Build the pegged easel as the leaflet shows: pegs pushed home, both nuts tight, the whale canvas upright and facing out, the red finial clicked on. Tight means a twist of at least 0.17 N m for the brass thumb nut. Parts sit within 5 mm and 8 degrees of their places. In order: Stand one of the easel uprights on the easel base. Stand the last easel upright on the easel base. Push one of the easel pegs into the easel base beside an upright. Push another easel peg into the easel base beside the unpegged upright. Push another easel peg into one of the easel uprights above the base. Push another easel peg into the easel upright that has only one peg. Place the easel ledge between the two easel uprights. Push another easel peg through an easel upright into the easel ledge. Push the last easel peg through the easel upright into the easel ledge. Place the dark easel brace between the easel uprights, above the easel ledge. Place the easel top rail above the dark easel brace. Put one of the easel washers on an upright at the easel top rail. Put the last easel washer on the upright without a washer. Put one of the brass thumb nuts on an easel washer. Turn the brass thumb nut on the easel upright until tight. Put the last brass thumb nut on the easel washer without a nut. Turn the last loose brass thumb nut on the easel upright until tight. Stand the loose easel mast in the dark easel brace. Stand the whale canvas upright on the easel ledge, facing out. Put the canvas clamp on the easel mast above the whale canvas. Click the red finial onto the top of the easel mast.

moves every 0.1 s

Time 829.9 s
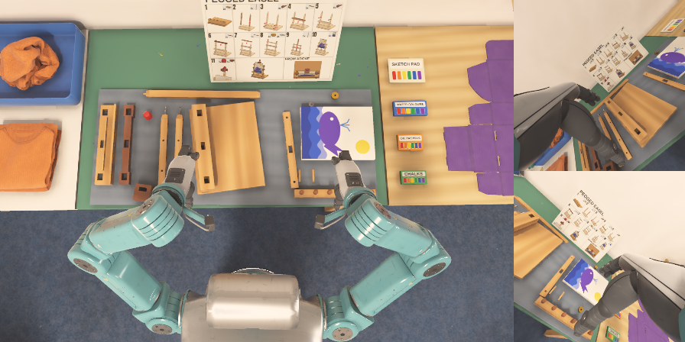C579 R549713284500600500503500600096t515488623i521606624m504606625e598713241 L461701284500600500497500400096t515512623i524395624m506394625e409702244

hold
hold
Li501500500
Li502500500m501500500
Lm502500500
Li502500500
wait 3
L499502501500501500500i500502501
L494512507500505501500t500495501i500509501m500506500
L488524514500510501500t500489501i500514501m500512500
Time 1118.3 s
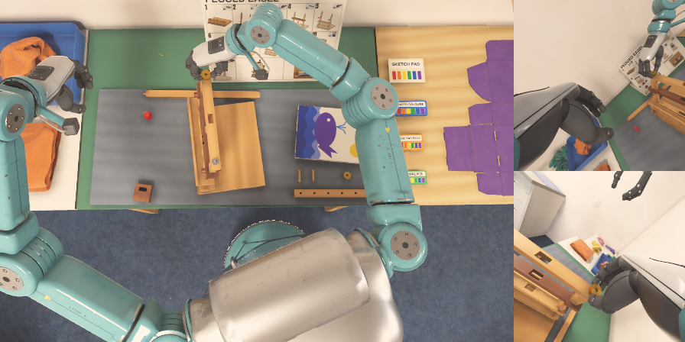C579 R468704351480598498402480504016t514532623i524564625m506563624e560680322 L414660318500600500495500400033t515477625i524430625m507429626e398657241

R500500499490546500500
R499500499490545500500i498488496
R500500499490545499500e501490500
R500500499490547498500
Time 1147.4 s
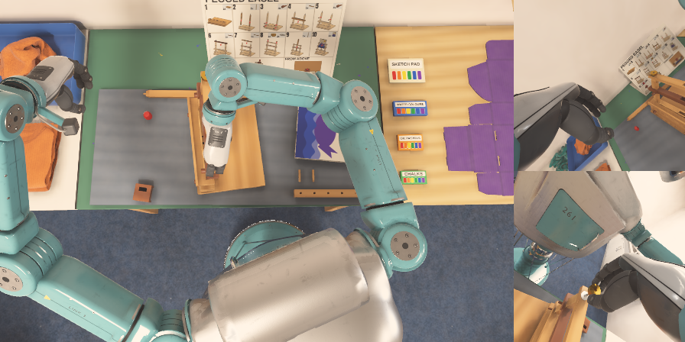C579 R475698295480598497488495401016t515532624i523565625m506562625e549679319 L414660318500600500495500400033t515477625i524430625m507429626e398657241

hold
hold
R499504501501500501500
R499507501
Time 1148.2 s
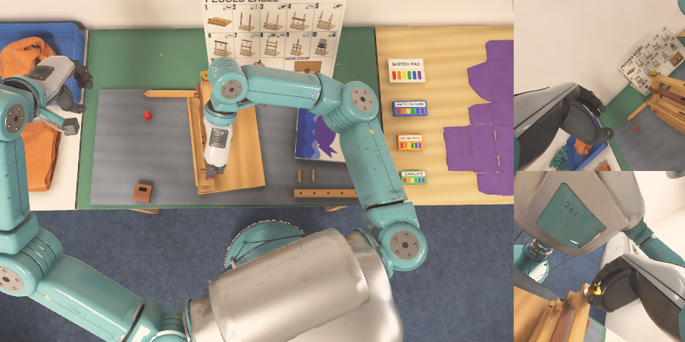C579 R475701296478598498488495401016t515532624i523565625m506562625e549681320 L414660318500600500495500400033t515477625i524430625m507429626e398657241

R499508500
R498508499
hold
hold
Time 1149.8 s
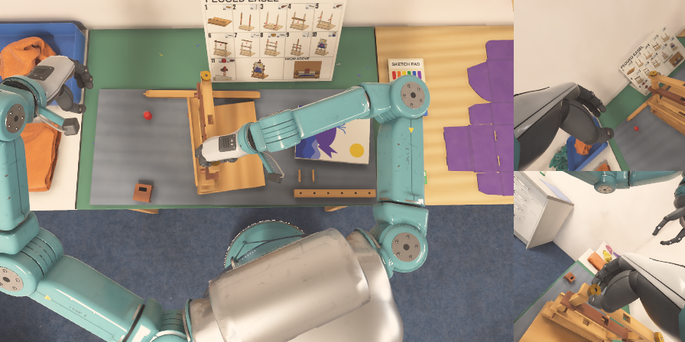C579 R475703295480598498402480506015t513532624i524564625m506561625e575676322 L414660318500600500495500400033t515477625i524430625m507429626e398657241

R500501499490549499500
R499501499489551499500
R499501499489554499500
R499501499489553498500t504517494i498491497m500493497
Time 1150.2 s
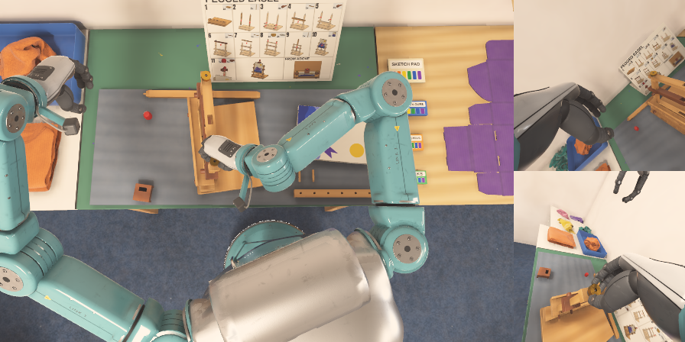C579 R475703295479598497432488572015t514532624i524564625m506561625e564671322 L414660318500600500495500400033t515477625i524430625m507429626e398657241

R499500500493537498500t501506498i499497499m500498499
R499500500498515499500t500499500i500501500m500501500
R501501500504484500500t500499500m500501500
R501501500509459500500t500499500i500502500m500502500e539511507
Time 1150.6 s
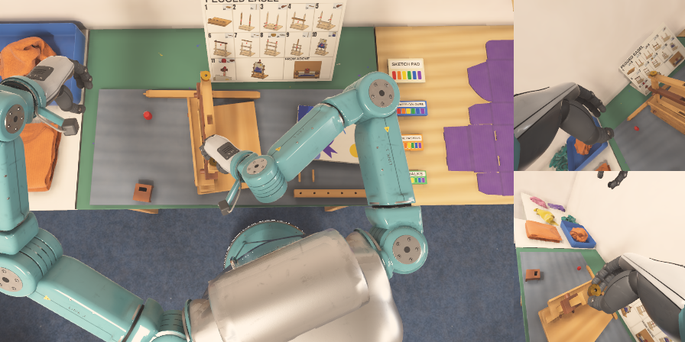C579 R475703295479598497436488576019t514530624i524565625m506562625e557670321 L414660318500600500495500400033t515477625i524430625m507429626e398657241

R501501501511447501500t500498500i500502500m500503500
R500501501511445501500t500494500i500505500m500507500
R500500501511449502500t501494500i500506500m500507500e532508500
R500499501510453502500t501496500i500503500m500504500
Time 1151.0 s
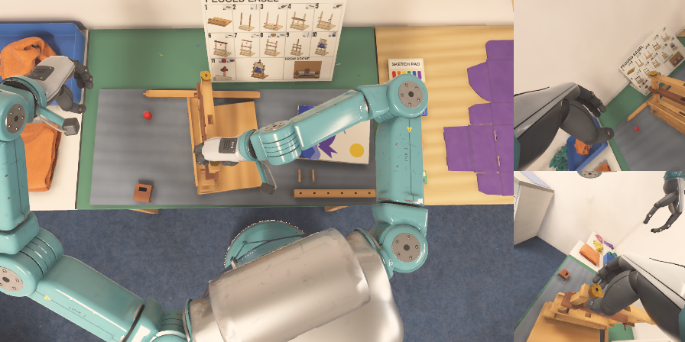C579 R475704295480598499402480509031t514524624i524571625m506570625e573675322 L414660318500600500495500400033t515477625i524430625m507429626e398657241

R500499501509455502500i500500501
R499499501508455502500t501500500
R498500501509454502500i500499500e481520501
R499500501510451501500
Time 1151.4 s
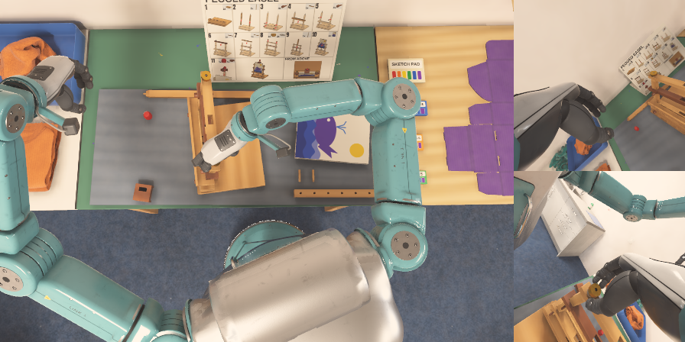C579 R475703296479598498418481446031t515524624i524570625m506570625e572680322 L414660318500600500495500400033t515477625i524430625m507429626e398657241

R499500500512447501500
R499500500512444502500
R499500500511447502500t500502500i500498500m500498500
R499500500508463501500t500508500i500492500m500493500
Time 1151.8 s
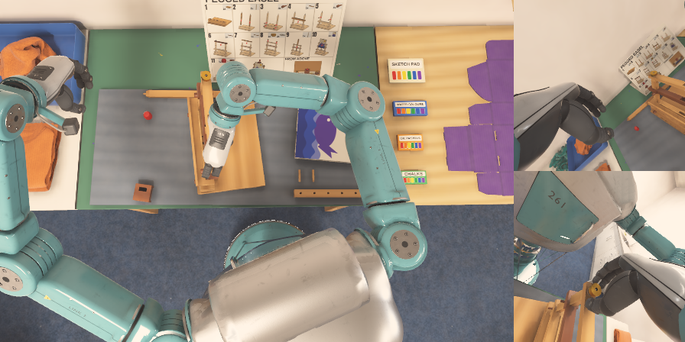C579 R474703296478597496478491403029t515525624i524569625m506569625e554683321 L414660318500600500495500400033t515477625i524430625m507429626e398657241

R500500500504485500500t500503500i500497500m500498500
R501500500498516499500t501507499i499497500m500498500e515498504
R501500500493541498500t501514496i499494498m500495498
R502500500489553498500t502517495i499492498m500492498
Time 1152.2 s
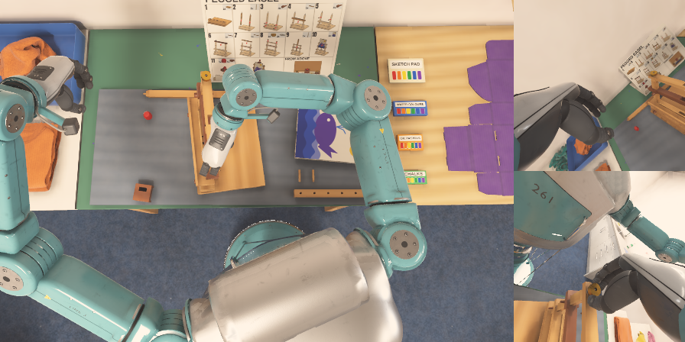C579 R474703296479598498450488414017t514532623i524565625m506563624e557683321 L414660319500600500495500400033t515477625i524430625m507429626e398657241

R502500500488556498500t502517495i499491497m500492497
R501500499488553499500t504517494i498489496
R500499499489549500500t504518493i498488496m500494497e530481499
R500499499490547500500t505520493i498487496m500493497
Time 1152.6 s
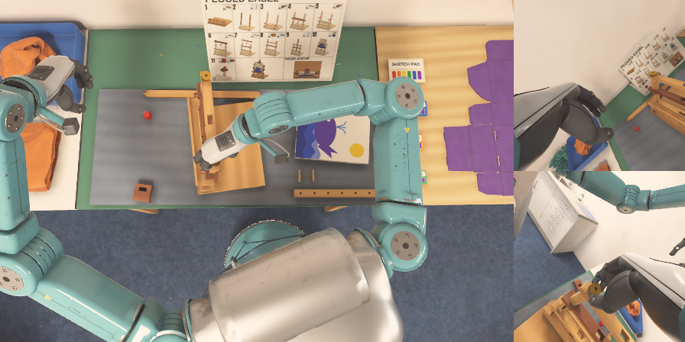C579 R475704296480598498406480473015t513533623i525565625m506561623e573679322 L414660318500600500495500400033t515477625i524430625m507429626e398657241

R501499498490545499500e506487499
R501499498490546499500m499493498
R500499498490549499500
R499499498490552499500
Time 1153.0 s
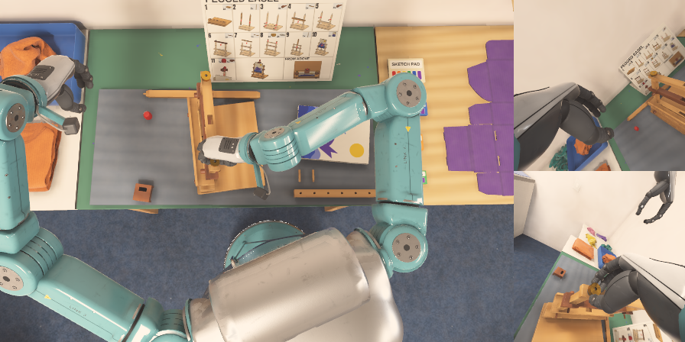C579 R475704295480598497410483541014t513533623i525564625m506561624e572674322 L414660319500600500495500400033t515477625i524430625m507429626e398657241

R499499498489554499500
R499499499490552499500t505515495i498490497m500495498
R499499500494537499500t502505498i499497499m500498499
R499499500498516500500t500499500i500501500m500501500
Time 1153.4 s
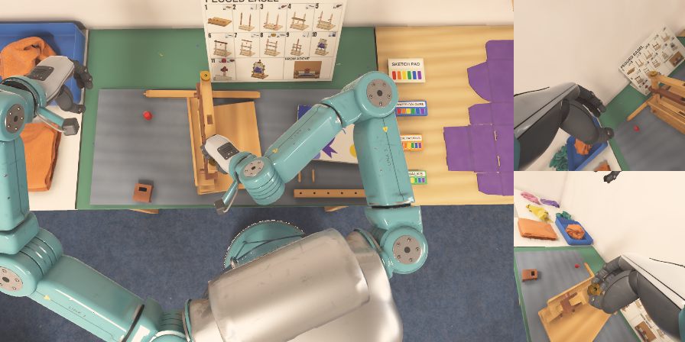C579 R475704295480598497450492586016t513532623i525565625m506561624e555668320 L414660318500600500495500400033t515477625i524430625m507429626e398657241

R500499500504485500500t500499500m500502500
R500500500509459501500t500499500i500502500m500502500e540509507
R501500501511447501500t500498500i500502500m500503500
R501500501511445502500t500497500i500504500m500504500
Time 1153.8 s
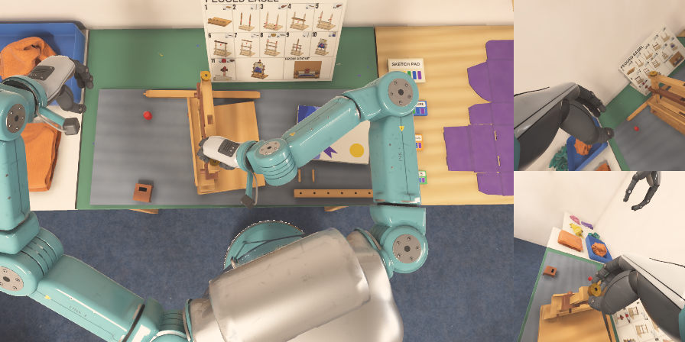C579 R475704295481598498412484545021t513529623i525567625m505564624e567671322 L414660318500600500495500400033t515477625i524430625m507429626e398657241

R500500501511448502500t500497500m500504500e532509500
R499500501510452502500t500497500i500501500
R499499501509455502500t501497500m500502501
R499499501508456502500t502497501i499500500m501502501e492518501
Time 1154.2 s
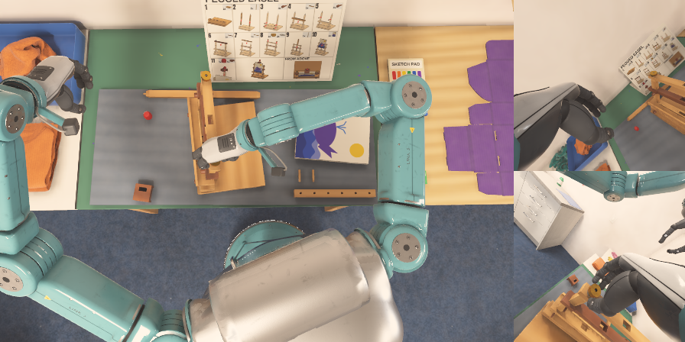C579 R475703295480598498403480484027t513526623i525569625m505567624e575675322 L414660318500600500495500400033t515477625i524430625m507429626e398657241

R499500501509455501500m501502501e478530501
R499501501511450501500
R500501500512446502500
R499500499512444502500m500501500
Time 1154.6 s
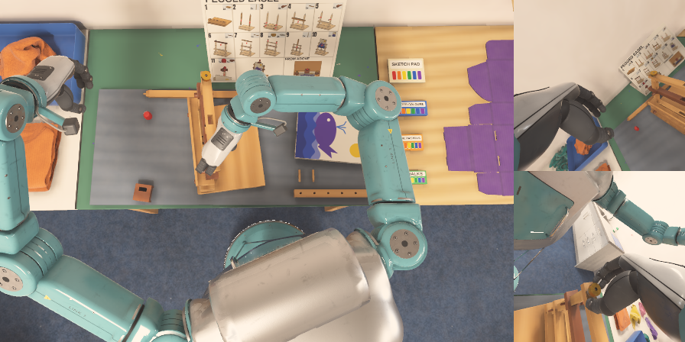C579 R474703296478598498445486417030t515524624i524570625m506569625e564684322 L414660318500600500495500400033t515477625i524430625m507429626e398657241

R499500499511447501500t500503500i500498500m500498500
R499500500508463500500t500506500i500493500m500492500
R500500500505482500500i500490500m500490500
R501500500503494500500t500505500i500496500m500495500
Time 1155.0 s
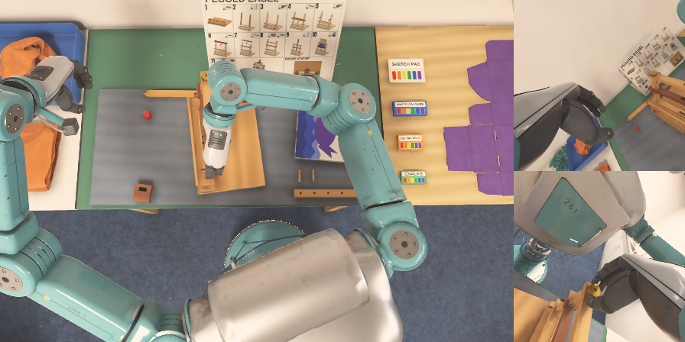C579 R474703295478598497487494401019t515528625i524564626m506562625e549683319 L414660318500600500495500400033t515477625i524430625m507429626e398657241

Rt500501500i499500500m500501500
Rt501510497i499497498m500498498
Rt502518494i498492497m499493496
Rt502523492i498488497m499490496
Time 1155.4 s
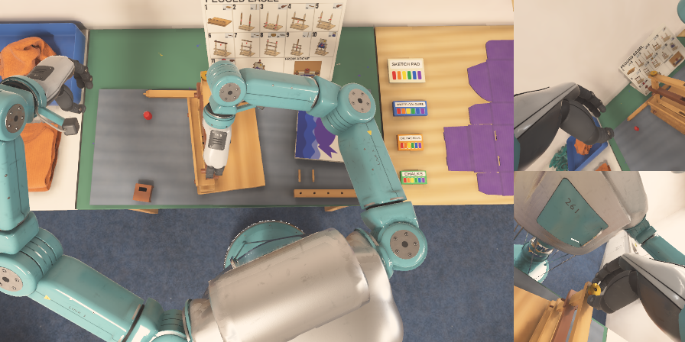C579 R474703296479598498487495401017t515531624i524565625m506562624e549683319 L414660318500600500495500400033t515477625i524430625m507429626e398657241

R501500500497512499500t502518494i498490497m500492497
R501500500493533499500t501514496i499491498m500494499
R501500501490549499500e546506508
R501500500488555499500t503515495i499491497m500495498
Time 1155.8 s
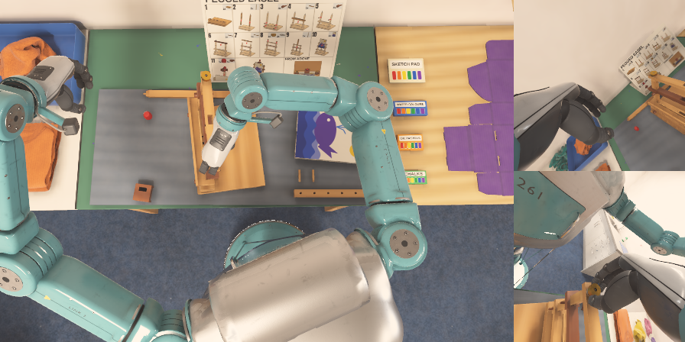C579 R474703296479598498450488414016t513531624i524564625m506561625e559685321 L414660318500600500495500400033t515477625i524430625m507429626e398657241

R501500500488554499500t504517495i498490497m500493497
R501500499489550499500t505519493i498489496m500492496
R501500499489548499500t505521492i498488496e525482500
R500500499490547499500e512484500
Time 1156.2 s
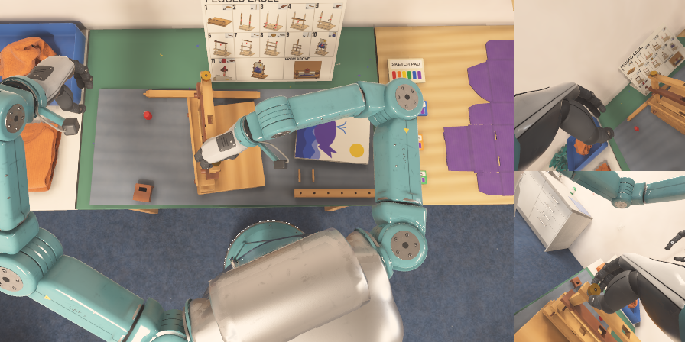C579 R475704296480598498406480473015t513532624i524563625m506560624e574681322 L414660318500600500495500400033t515477625i524430625m507429626e398657241

R500500499490546499500t505520493
R500500498490548499500
R500500498489551499500
R499499498489554499500
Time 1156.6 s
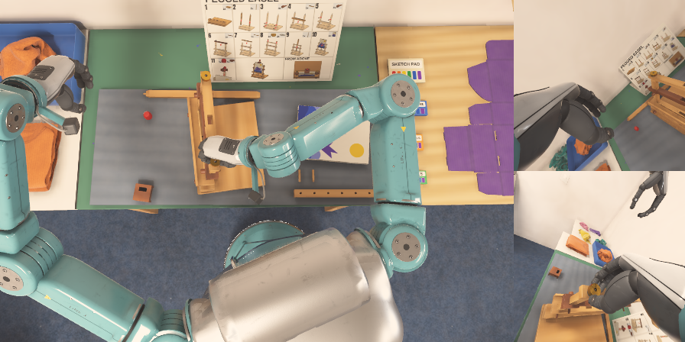C579 R475704295480598497415484551015t513532624i524563625m506560624e569676322 L414660319500600500495500400033t515477625i524430625m507429626e398657241

R499499499489555499500
R499499499492544499500t503509498i499495499m500497499
R499499499496525499500t500499500i500501500m500501500
R500500500501497499500
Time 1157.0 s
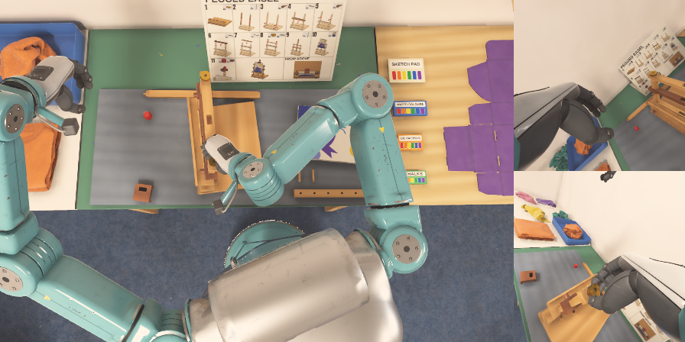C579 R475703295479598497450491586017t513531624i525564625m506561624e554671320 L414660318500600500495500400033t515477625i524430625m507429626e398657241

R500500500507468500500t500499500i500502500m500501500
R501500500511450501500t500498500i500502500m500502500
R501500500512445501500t500497500i500503500m500503500
R500500500511446501500t501495500i499505500m500508500e537509501
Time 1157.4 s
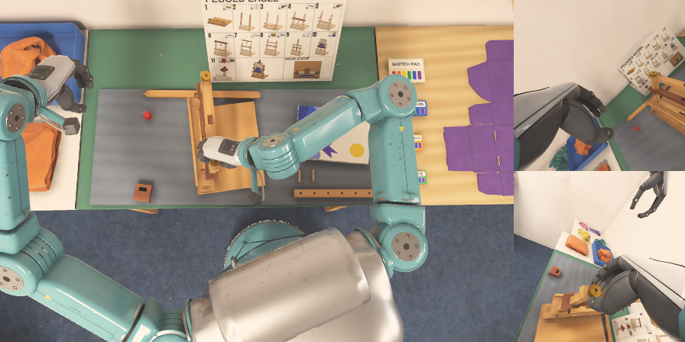C579 R475704295480598498407482533023t513528624i525568625m506564624e568677322 L414660318500600500495500400033t515477625i524430625m507429626e398657241

R499500501510450502500t502496500i499504500m500508500
R500500502509453502500i499501500
R500500502509454502500m500502501
R499500501510453502500i500499500
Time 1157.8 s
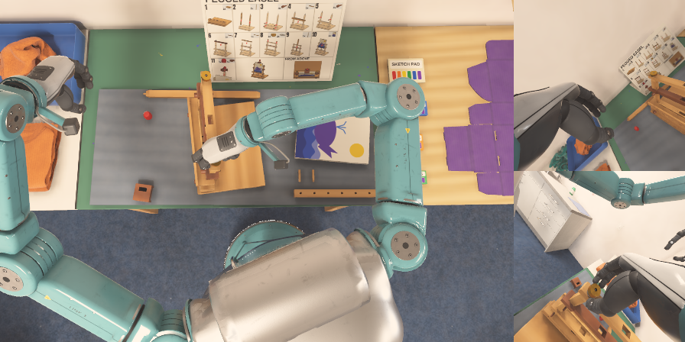C579 R475703296479598498408480465031t515525624i524570625m506571625e574680322 L414660318500600500495500400033t515477625i524430625m507429626e398657241

R499500500511450502500
R499500500512447501500m500499500
R499500500512445501500
R499500499512445501500i500499500m500498500
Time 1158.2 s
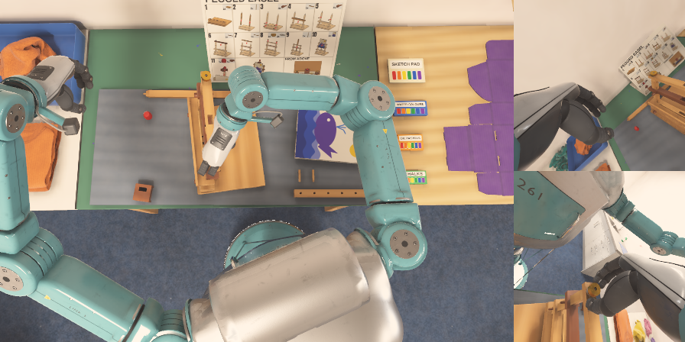C579 R474703296479598498459489410030t515524624i524570625m506570625e560684322 L414660318500600500495500400033t515477625i524430625m507429626e398657241

R499500499508459501500t501506501i500493500m500493500
R500500500505479500500i500494500m500495500
R501500500499510499500t501507499i500497499m500497499
R501501500493537498500t501515495i499493498m500493497e534504507
